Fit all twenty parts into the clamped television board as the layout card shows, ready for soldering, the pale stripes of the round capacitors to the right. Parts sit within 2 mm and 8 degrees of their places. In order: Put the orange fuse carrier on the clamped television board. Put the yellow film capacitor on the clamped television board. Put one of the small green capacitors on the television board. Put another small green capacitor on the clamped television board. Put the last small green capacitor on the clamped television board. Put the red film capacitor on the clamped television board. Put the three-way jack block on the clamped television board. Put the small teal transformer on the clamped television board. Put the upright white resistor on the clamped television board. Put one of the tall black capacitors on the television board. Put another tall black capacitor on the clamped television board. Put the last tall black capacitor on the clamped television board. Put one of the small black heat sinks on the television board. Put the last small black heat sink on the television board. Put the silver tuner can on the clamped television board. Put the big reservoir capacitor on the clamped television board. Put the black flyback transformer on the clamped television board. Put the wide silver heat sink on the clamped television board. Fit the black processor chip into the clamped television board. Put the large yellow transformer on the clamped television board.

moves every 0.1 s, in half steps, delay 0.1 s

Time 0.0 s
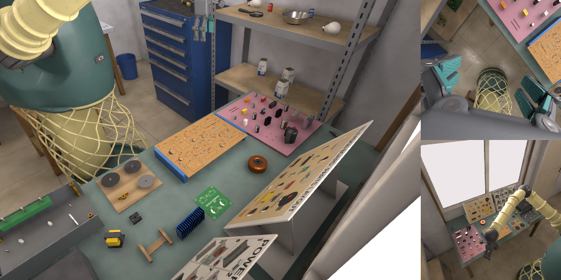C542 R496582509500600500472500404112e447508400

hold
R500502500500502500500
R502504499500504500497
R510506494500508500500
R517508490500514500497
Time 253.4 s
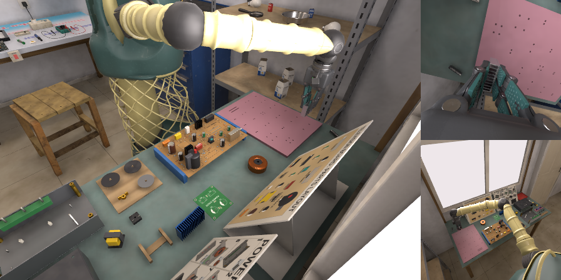C542 R599624441500600500432500573017e485544408

R407498460
R408498458
R406500457
R407500455e404522465
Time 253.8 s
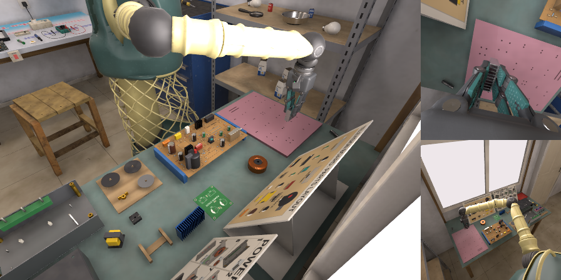C542 R580624432501600500431501573017e466545398

R406500457
R406500459
R403500460
R404500459
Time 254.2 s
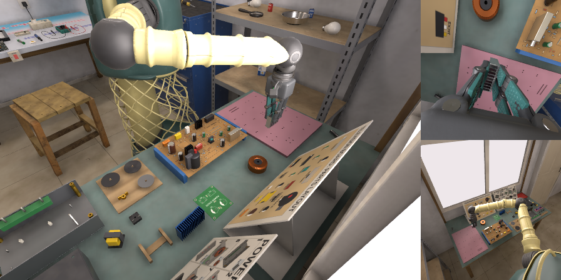C542 R560624423501600500431501573017e444550391

R406500457
R408498458
R410500458
R407500460
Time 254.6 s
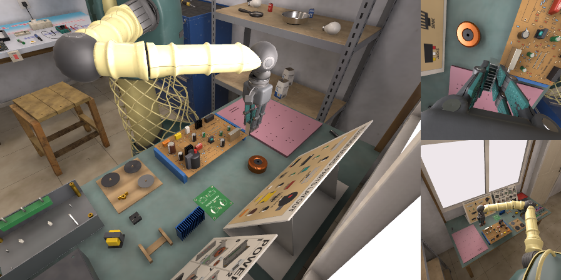C542 R539624413501600500432501573017e421557388

R409500456
R410498456
R418498460
R424498466
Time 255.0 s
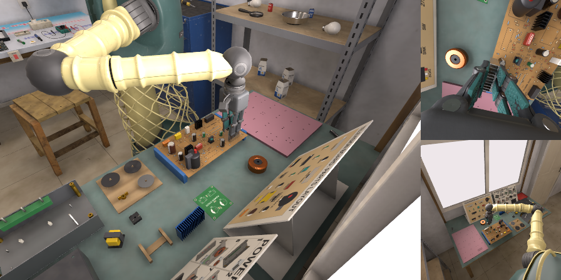C542 R520625404501600500431500573017e400568389

R441502475
R455508481
R470516488
R482522491
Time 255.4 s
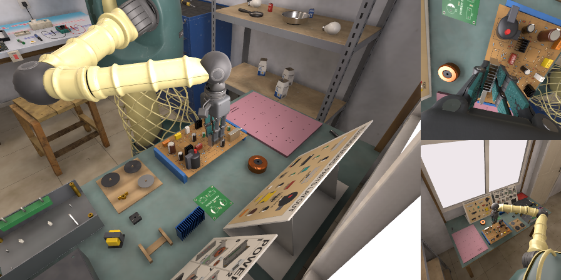C542 R506625398500600500431500573017e386576393

R491530495
R494538498
R498534501
R499522504
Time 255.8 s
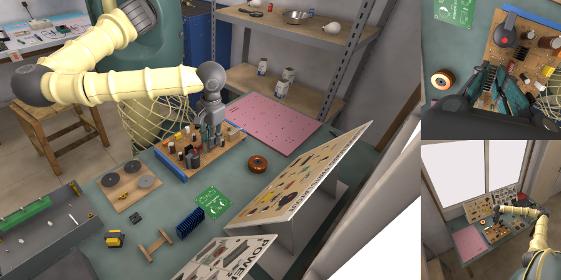C542 R503632396500600500432500573017e383578393

hold
R499502502
hold
hold
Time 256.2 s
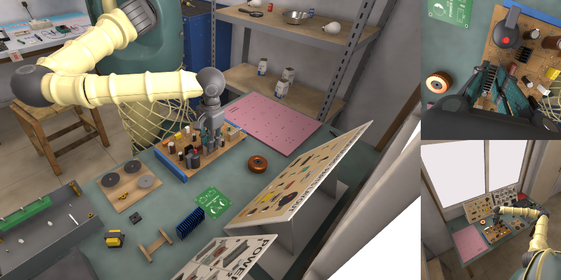C542 R503635397500600500432500573017e383578394

hold
hold
R500498500
hold
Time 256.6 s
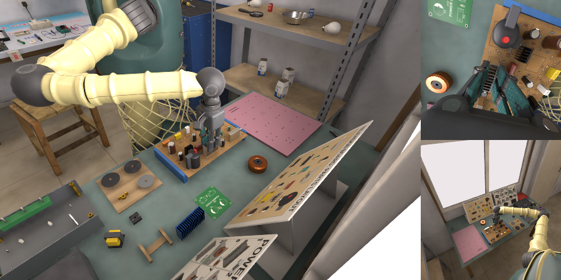C542 R503635397500600500432500573017e383578394

hold
R502500501
R504502501500498500500
hold
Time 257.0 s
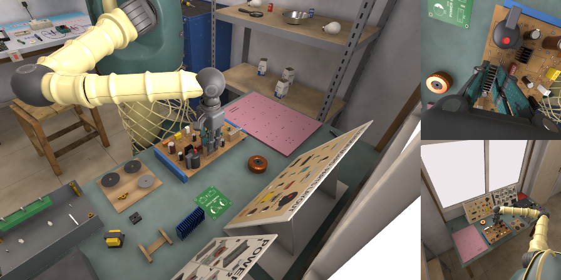C542 R503636396500600500432500573017e383578394

hold
hold
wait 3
R501496502
hold
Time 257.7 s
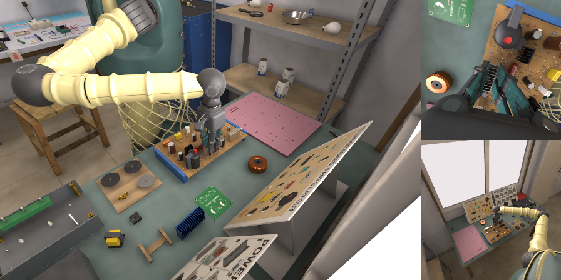C542 R504636396500600500431500572017e383578393

R499498502
hold
hold
hold
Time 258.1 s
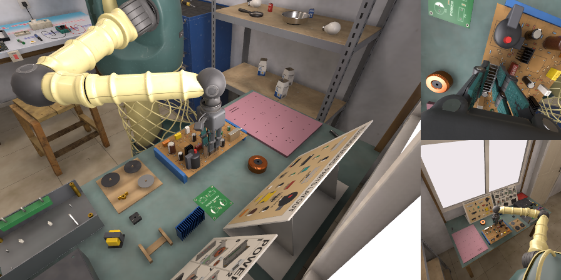C542 R504636396500600500431500572017e383578393

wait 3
R499500502
R499502502500502500500
R499504502
R499506502
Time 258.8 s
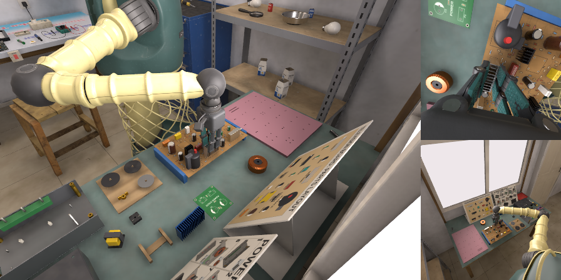C542 R504636396500600500431500573017e383578393

R499510502
R499512502
R500512500
R500514500
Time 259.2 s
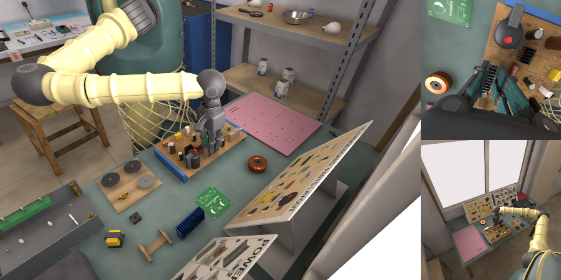C542 R504637396500600500431500572017e383578393

hold
hold
hold
R499504502
R499500502500502500514
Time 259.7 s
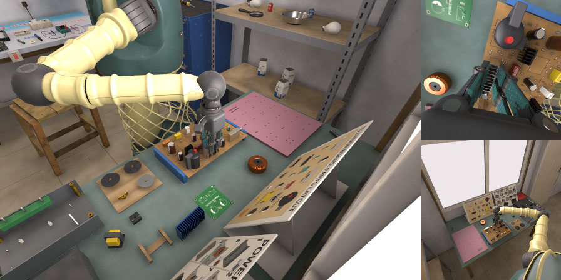C542 R504638396500600500431500572017e383578393

R499500502502502501509
hold
R500498500500500500500
hold
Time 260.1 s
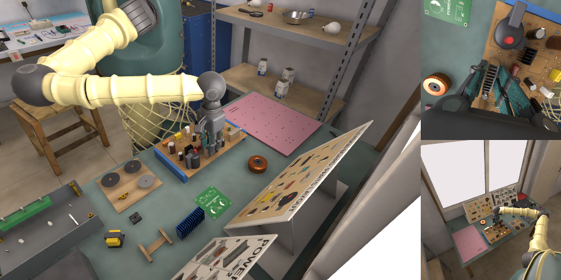C542 R504638396500600501432499573027e383578393

hold
hold
R501490504
R499482504
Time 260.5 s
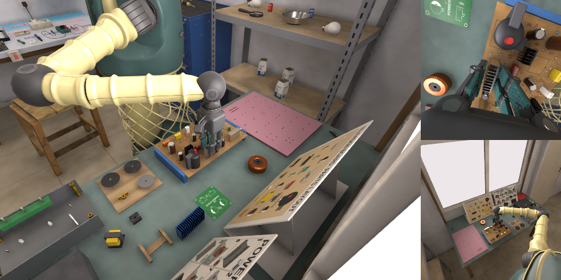C542 R504638396500600501431499573027e383578393

R499474502
R500472500
R502470501
R503472503
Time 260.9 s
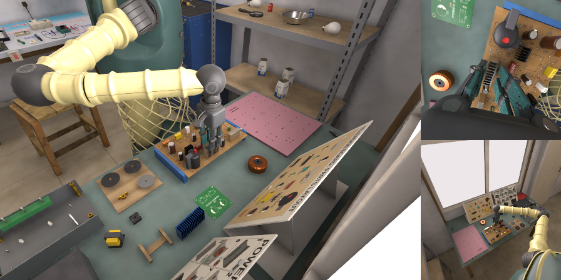C542 R504632396500600501431500573027e383578393

R513478506500496500500
R529484508500492500500
R548490513499488502500
R565496518498484499500
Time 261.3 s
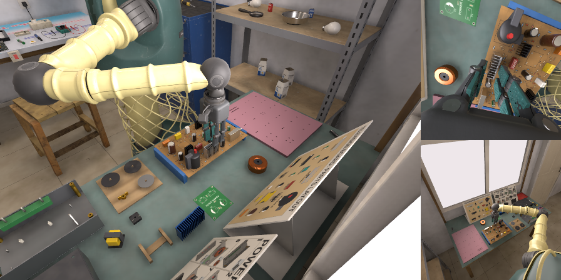C542 R508628397500600501429499570027e386576392

R582500525498480499500
R593500530500476500504
R599498534500474500500e603452489
R599500534500476500500
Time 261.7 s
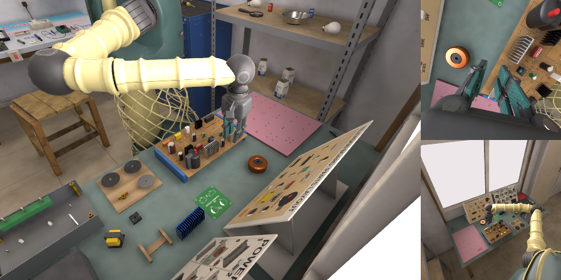C542 R526628402499600500418499558031e404565389

R602498530501476498500
R604496529499474498500e605462504
R602498529499474498500
R601500526501476498500
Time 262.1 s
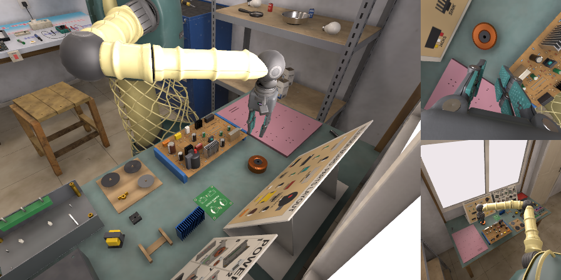C542 R548628409499600500409499541031e428556389

R601500526501476498503
R602498530501476498503
R597496531499474498495
R598496529499474498500
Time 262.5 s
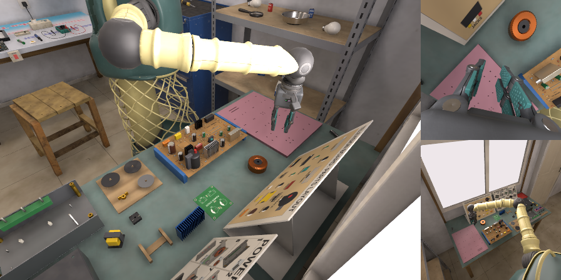C542 R570628415499600500403499524034e451550393

R598498529501476498500
R602498530501476498500e596500537
R602496530499476498500
R599496532499474498500
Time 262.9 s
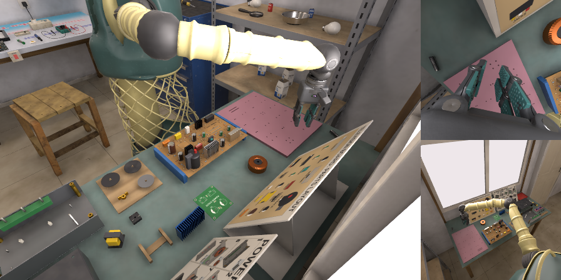C542 R591628421499600501400499506030e472547401

R599496532499474498500
R598498529499476498505
R598498527499476498500
R595498524498476499500
